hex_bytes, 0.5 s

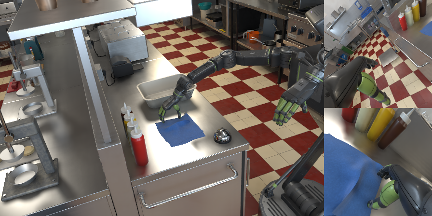R -60 921 1383, -1 100 0, -96 -1 -27, 81, tips 15 -1 124, 21 94 125, 4 94 125, -12 95 121, -28 96 107. L 379 606 859, 0 100 0, 95 0 31, 96, tips 15 12 123, 21 -106 124, 4 -106 125, -13 -107 122, -28 -104 102. Camera 1836, -6 52 85, 99 12 0

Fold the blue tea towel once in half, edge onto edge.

8048108017F27F381B2C28008008008008008007F47FB7FE800800800800800800801800800800800800000800800800800800800800800800800800800800800800
